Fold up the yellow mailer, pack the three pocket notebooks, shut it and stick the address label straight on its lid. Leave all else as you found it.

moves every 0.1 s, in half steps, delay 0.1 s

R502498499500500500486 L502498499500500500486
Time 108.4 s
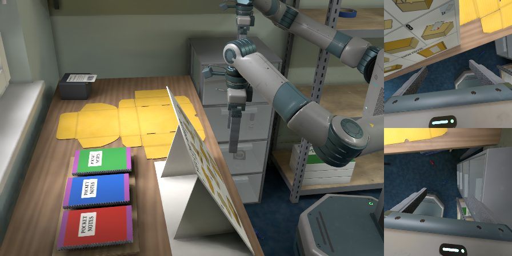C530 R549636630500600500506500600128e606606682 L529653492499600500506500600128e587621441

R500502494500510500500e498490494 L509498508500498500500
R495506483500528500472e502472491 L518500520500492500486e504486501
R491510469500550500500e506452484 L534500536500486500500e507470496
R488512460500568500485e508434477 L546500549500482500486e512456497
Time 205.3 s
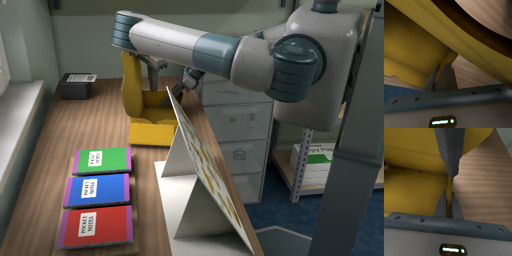C530 R471676596435576505504497600010e576624650 L462661596501598521433485573000e456575499

L498554494
hold
hold
hold
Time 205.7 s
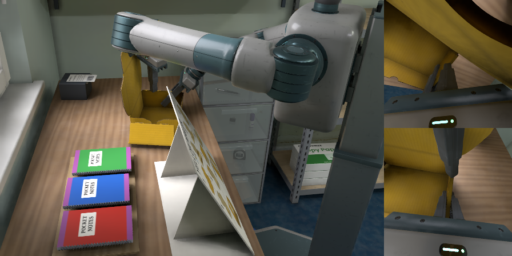C530 R471676596436576505504497600010e576624650 L462662596501598522433484573000e456576499

hold
L498552491
hold
L500552490
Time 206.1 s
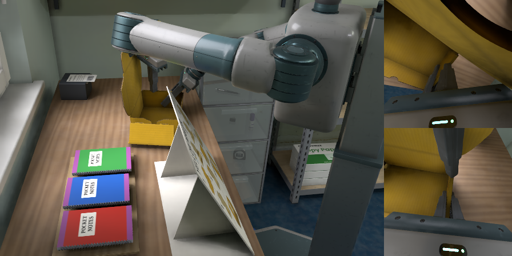C530 R471676596436576505504497600010e576624650 L462662596501598522433484573000e456576499

L498552491
R500500503503500500490 L499546493
L498534494
L498518494e505502509
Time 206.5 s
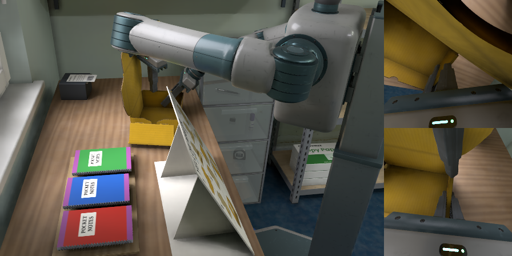C530 R471676596436576505505497600010e576624650 L462662596501597522433484573000e456576499

L498492494e504486505
R497500503503502500500 L496464493494502499514
R490500503503504500500 L492440478486512501510
R483500504504508499500 L488422463480526504521
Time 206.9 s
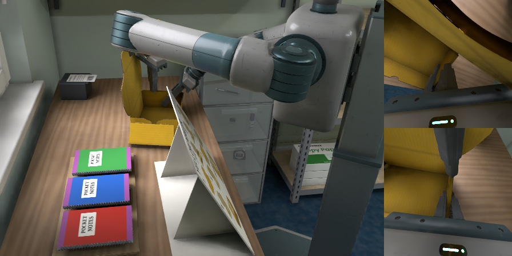C530 R471676596436576505504497600010e576624650 L461661596502598520433486573001e457574499

R473500504504512499500 L480428447474538506500
R464500506504516499500 L467444434475548508521
R455500508504518499500 L452460420486552509500
R452500508504520499500 L441474406504556507517
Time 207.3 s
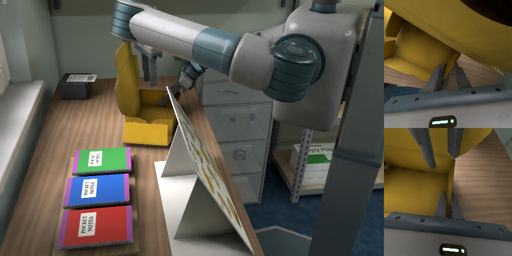C530 R467676597436576508509497600009e573625648 L458650590501600509447493585041e457567499

R450500508504520499500 L430482397518556506500
R448500506504522499500 L425486393527558504517
R448500506504522499500 L419488393530556501500e451526336
R448500506504520499500 L415490394531556500517e460538338
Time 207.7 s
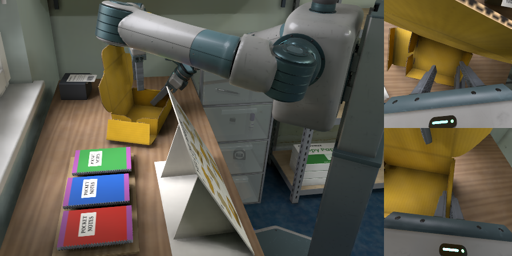C530 R459676598437576515519497598009e565627644 L448647575500599514475487596075e450566481

R451500507504520499500 L412488393531554500500e471546345
R454500504504518499500 L412488393531554500515e482550352
R461500503504516499500 L415488394533552499500
R467500504504514499500 L420490397534548498507
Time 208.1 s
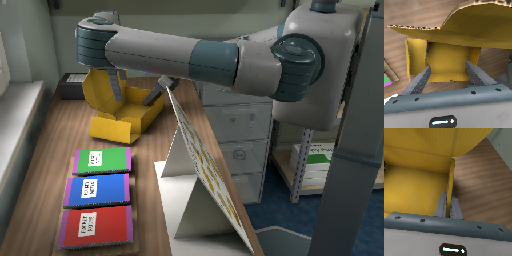C530 R451676599439576521530497596009e557628640 L434645559507595529504471595108e444572456

L437494399537538498500
L455498402539530497503
R497500503504504499500 L471502415536520496500
L480504431532514497500
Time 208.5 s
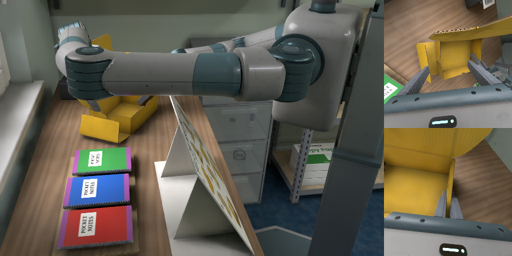C530 R447676600440576524535497594009e553629637 L423644544517588544525453585118e444581435

R501500502 L488502458
hold
L499500493
hold
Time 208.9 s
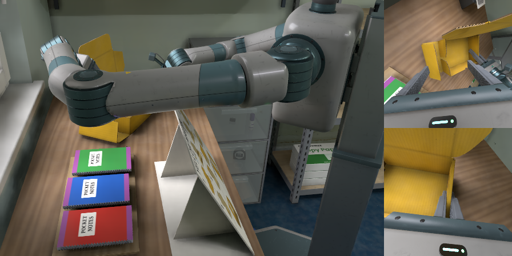C530 R447676600440576525535497594009e553629637 L420645535521581555529441576118e447587423

hold
hold
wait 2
L506496501
hold
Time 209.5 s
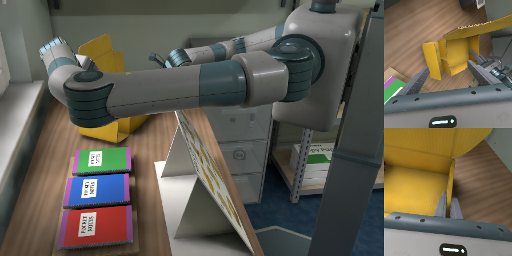C530 R447676600440576525535497594009e553629636 L420645535521581555529441576118e447587423

hold
hold
hold
L504536502500502500505
L505576503498502501500e497530518
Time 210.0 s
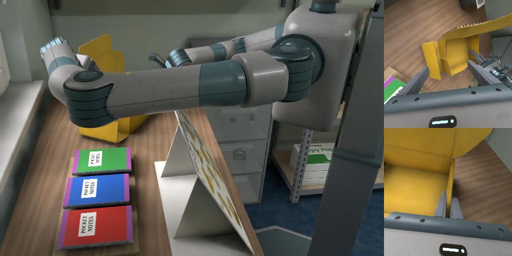C530 R447676600440576525535497593009e553629636 L420644535521581555529441576118e447587423

L507610505496502501500
L506620511
L512612527497500503500
L519594542497500503497
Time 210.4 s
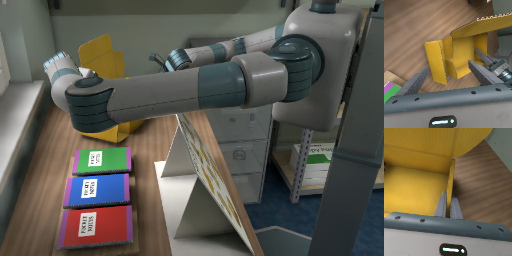C530 R447676600440576525535497593009e553629636 L421658535522582553530442576123e447593425

L517544540506500501500
L513492531513500497496
L509458521517498496500
L513442523517498496500
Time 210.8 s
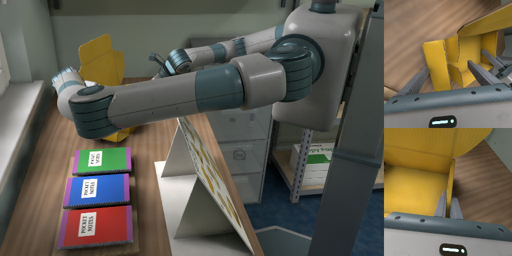C530 R447676600440576525535497594009e553629637 L423668541522581554530441575118e446599429

L514444527517496499500
L515446534518494500494
L516454536521492501500
L515460537523492502492
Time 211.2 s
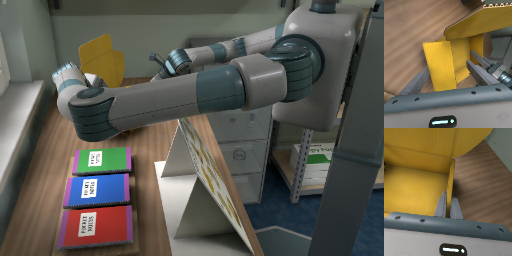C530 R447676600440576525536497593009e553629637 L425660545522575562528434570112e447598427

L516472536521490503500e504508489
L515484534518490503487
L513498525515490503500
L508508516511490504465
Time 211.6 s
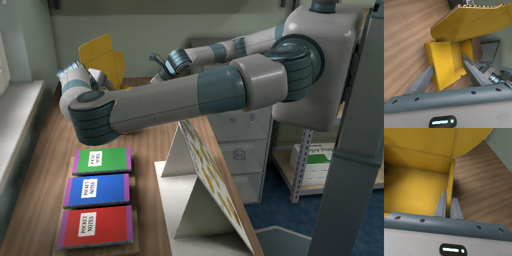C530 R447676600440576525536497593009e553629637 L427655550517569571526428564092e448599424

L503520500506490508500
L500526490500488513487
L501534492487486521500
L503540495470486530495
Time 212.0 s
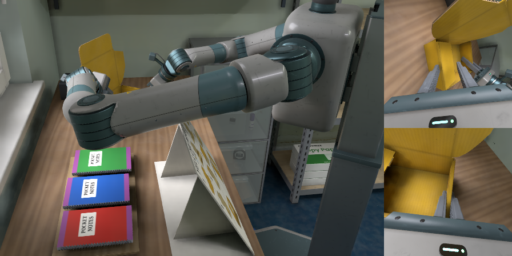C530 R447676600440576525536497593010e553629637 L427658551511566574525426563052e448600422

L504538499458484537500
L503536500450484546493
L500538500445482553500
L497540500445484559494
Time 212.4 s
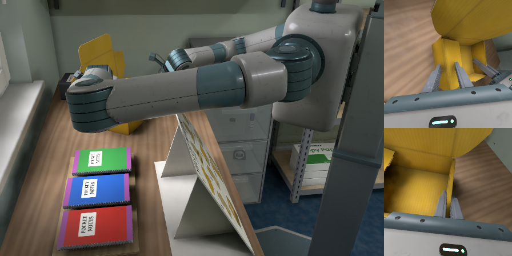C530 R447676600440576525536497593010e553629636 L427665550489581558532448579041e445589431

L496542498451484563500
L496544498458488566506
L500544500463490565500
L504540499466494556494
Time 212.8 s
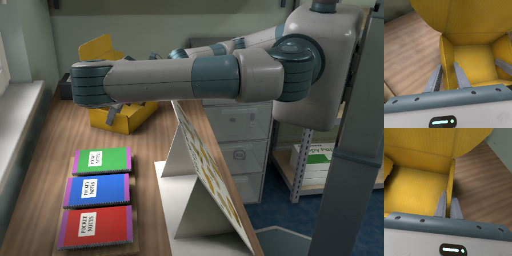C530 R447676600440576525536497593010e553629636 L427671550462585536537479590035e444588445

L505528496475496542500
L501516489485498523461
L499512486
L497508484497500503500
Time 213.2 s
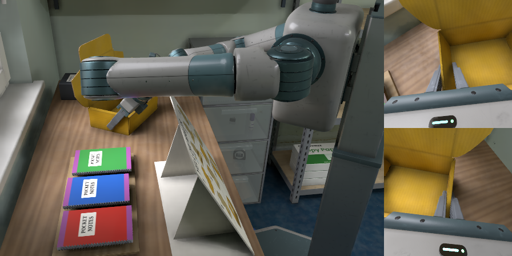C530 R447676600440576525535497593010e553629637 L427676549440577523537502593024e444592459

L497502487
L500500490
hold
hold
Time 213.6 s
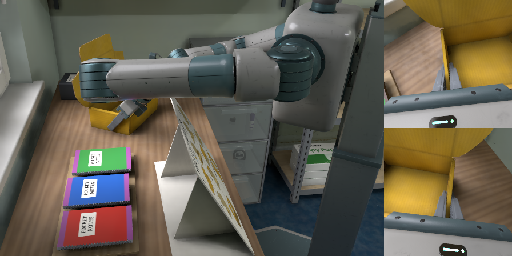C530 R447676600440576525535497593009e553629637 L427677548440576523537501593009e444592457

hold
hold
hold
hold
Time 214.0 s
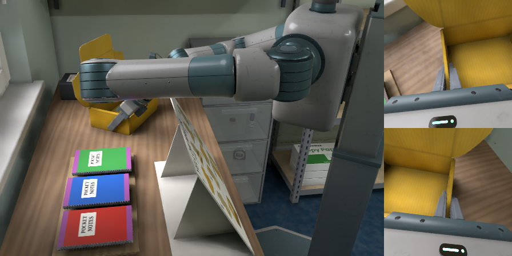C530 R447676600440576525535497594009e553629637 L427677547440576523537501593008e444592457

R500500500504502499525
hold
R500498500
hold
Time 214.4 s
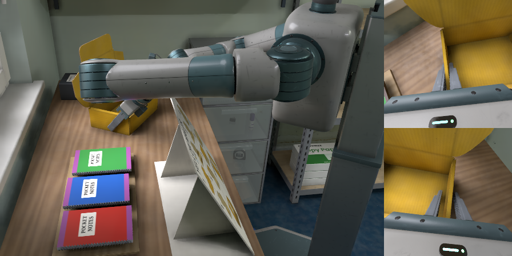C530 R447677600441576526536496593034e552629636 L427677547440576523537501593008e444592457

R502492499500500500500
R503470497500502500500
R505444496499504498500
R503428497494506492505
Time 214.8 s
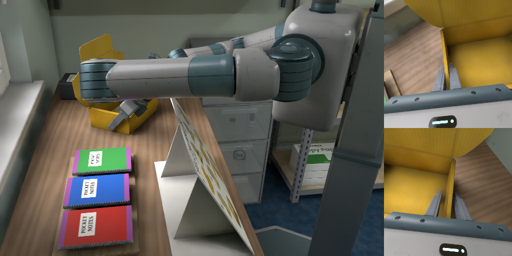C530 R447675600441576527536496593034e552628636 L427677547440576523537502593008e444592457

R502422499487508487500
R496416498479512478495
R489412493474516472490
R481422480471522472500
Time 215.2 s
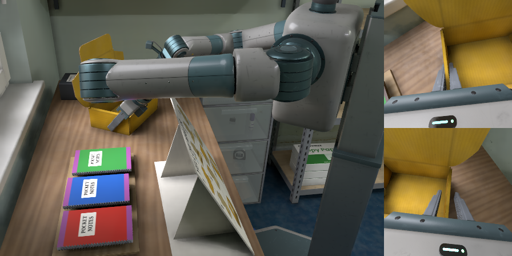C530 R447663600448582524541500591029e545619636 L427677547440576523537502593008e444592457

R472440463473528473493
R467460447475532476500
R463472440477536478494
R461478437478538479500
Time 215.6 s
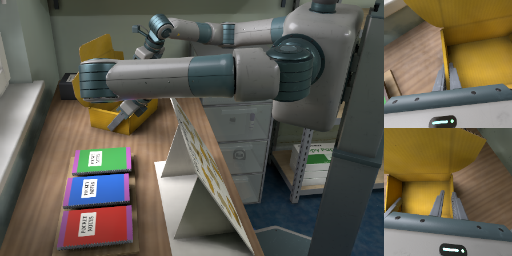C530 R443654596462591518552505585023e536614631 L427677547440576523537502593008e444592457

R459482435479540481493e418482412
R457482435479540481500e422482409
R455486433479540481500
R454488429478538482500
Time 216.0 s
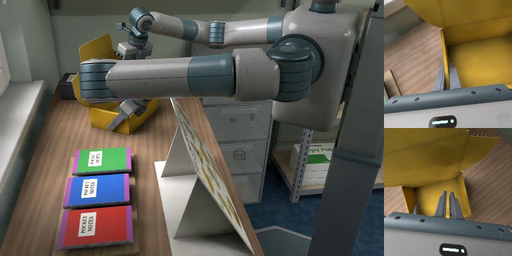C530 R435651585477597512572508569009e520609615 L427677547440576523537501593008e444592457

R454492422476536483491
R450498404470534486500
R447508388464530488500
R444514372461528491500
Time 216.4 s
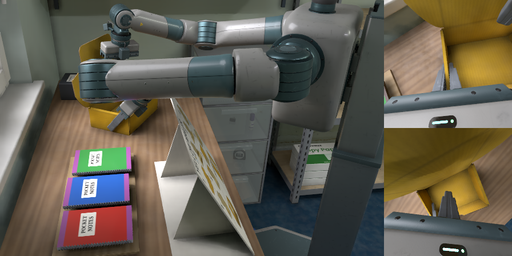C530 R428650574487599503583509555000e512606604 L427677547440576523537501593008e444592457

R446520371462524492500e456494386
R459536399472518494500
R476548437482512497500
R490542472
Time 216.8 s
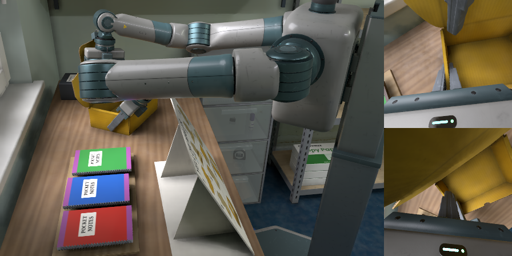C530 R419653555492599485590513540000e505605588 L427677547440576523537501593008e444592457

R498526491
hold
hold
L500498500
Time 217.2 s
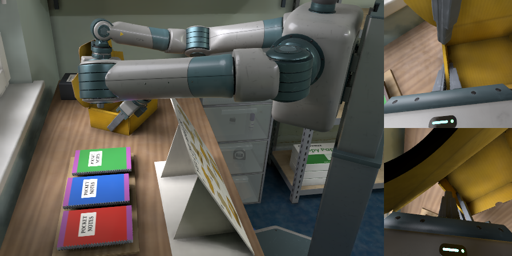C530 R418659552492598482592514537000e505607584 L427677547440576523537501593008e444592457

hold
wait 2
R504496502
R507494502
hold
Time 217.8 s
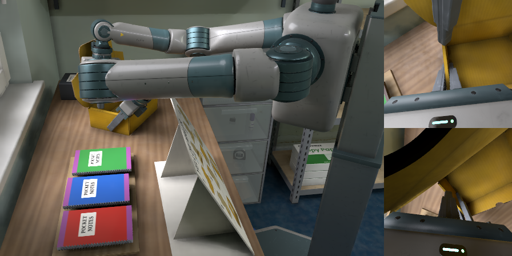C530 R418659552492598482592514537000e505607585 L426677547440576523537502593008e444592457

hold
R504498502
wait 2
R505510496498496501500
R506520492498492501500
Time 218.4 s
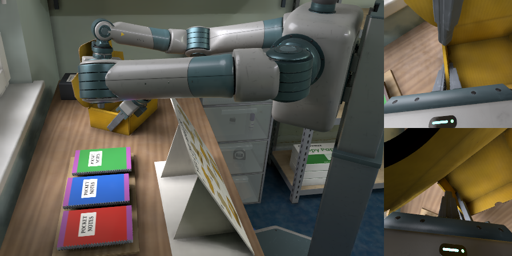C530 R418659552492598482592514537000e505607585 L426677547440576523537501593008e444592457

R508528491
R506528495 L502500499497500503506
R506530498
R506538498
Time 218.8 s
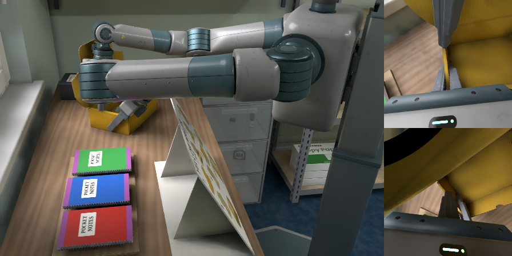C530 R418661551492598481590516540000e505609585 L427677547440576523537502593009e444592457

R506542498
R504548499
R504548499
R503548497
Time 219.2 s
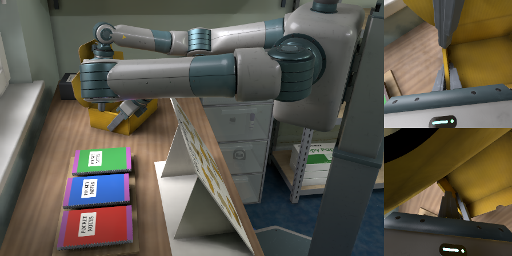C530 R419661551491598480590516540000e505609585 L427677547439576523538502593010e444592457

L501498502
hold
hold
R503544497
R504546499
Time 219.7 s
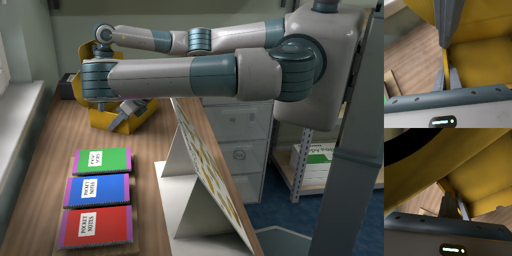C530 R419662551492598480590516541000e505609585 L427677547439576523537502593009e444592457

hold
R504544499
R505540496
R505526496
R505510496503500497500 L503498500497500500524
R507490502510494497500
R510468512517486496514 L503494500497500500523
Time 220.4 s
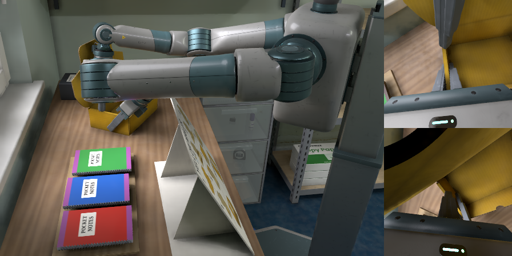C530 R419662551492598480590516541000e505609585 L427677547439576522537502593013e444592457

R524452548526472494510 L504472499500496500500
R538440588532460495512e499456530 L509446498500494500500
R551448621527450496500e511470561 L507424499498494491500
R556464643522446495509 L503416500498496481500
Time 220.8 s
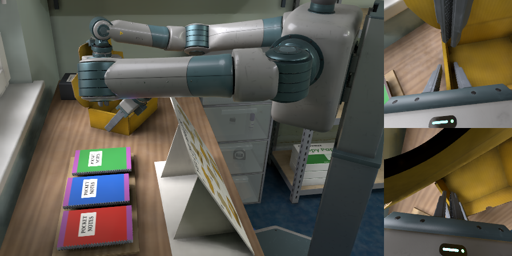C530 R421657557496600491585508552021e504604586 L427674547439577521536503593036e444590457

R555482649513444497500 L497410503496498473500
R555492646506446498510 L498414501496498470505
R554498634503452497500 L501434502497500477500e501446492
R548498621502458499500e547488588 L504460502499500486496
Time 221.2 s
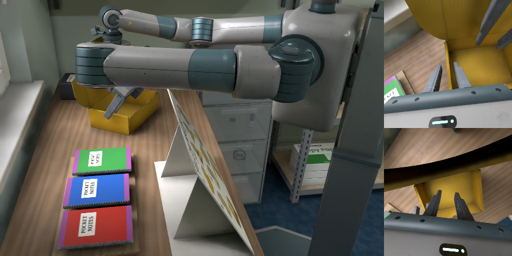C530 R429652579499600500566501575040e510602602 L426661547448583518535501594041e444580455

R536498584500472500500e531484563 L503482500
R521498547500484500500
hold
hold
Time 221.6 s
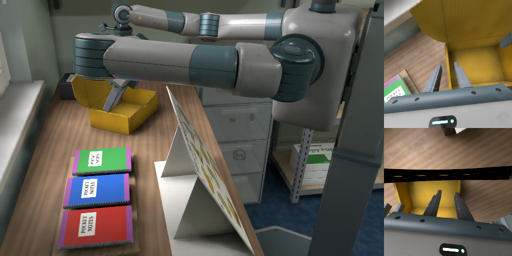C530 R435652594499600500551501586040e517601614 L427656547453587518535499594037e444576454

hold
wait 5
R502500499
R500500497 L500500497
hold
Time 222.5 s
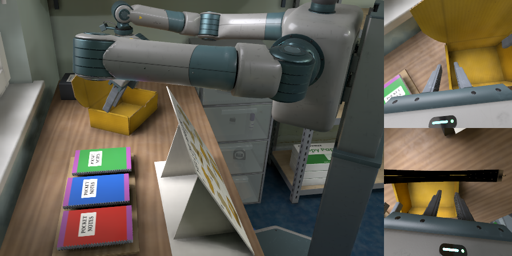C530 R435652595499600500550500587040e517600614 L427656547454587518535499594037e444576454

hold
hold
hold
R521488506504492507496 L508496475501494494511
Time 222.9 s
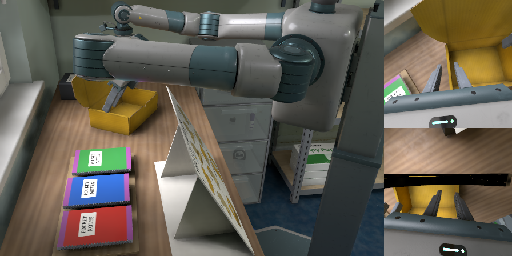C530 R435653595499600500550500586040e517600614 L426657547454587518535499594037e444576454

R540478514506482516491 L514494447500488487526
R563468526508472525500 L520492414501480479500
R578462532510466531497 L526492396500476472515
R586462535511462535500 L530492385499472467500
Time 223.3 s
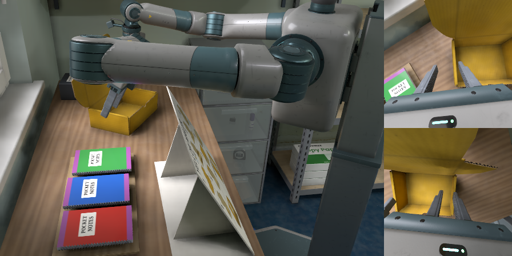C530 R440650597490599503542501591027e523602622 L428656538459590515528497596076e444575448

R589466536512460537500 L529494381498470466516
R590472537512458537500e626528596 L525500379498470466500
R589474536512458537496 L519506378498470466515e518504402
R590474537512458537500 L510516377495468465500e521504405
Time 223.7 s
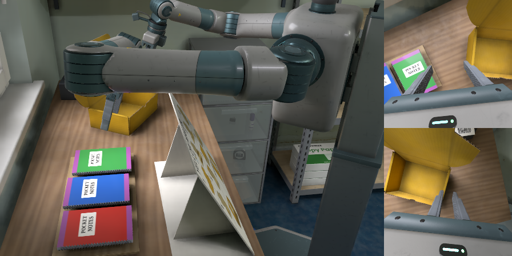C530 R454644603469595506521501598023e541605638 L432656520473596509512494599107e445575432

R590474537514458535500 L504526375493468467513
R591474539514458535500 L499536376493470469500
R589474536514458535496 L496544382493472472505
R579476530511462532500 L499546398494478477500
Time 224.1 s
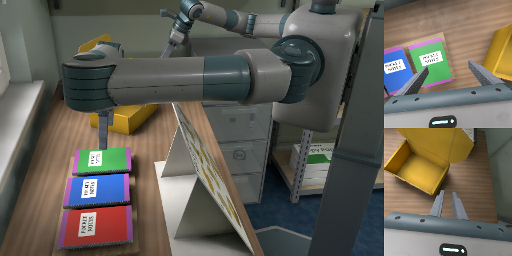C530 R467641609450587503499495600019e564608651 L432660501490599503494496600128e448576417

R565480522509470526500 L498544419496482483500
R543486514506480516500 L498530447497490490500
hold
hold
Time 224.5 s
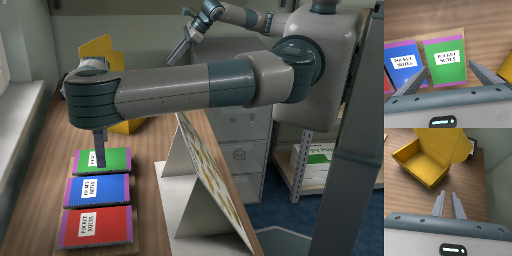C530 R477638612439579499484489598020e585608658 L431666488499600501485499599128e452580407

hold
hold
hold
hold
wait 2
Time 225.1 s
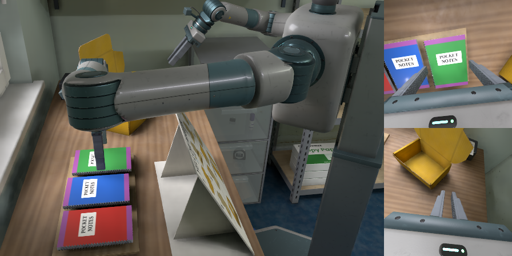C530 R477638612438579498483489598020e587608658 L431667488499600500485500599128e452581407

R502498496497500500500
R503498487493500501500
R505500475486500499500e500496500
R508500462480500498500e500494500
R509500451473500496500e501492502
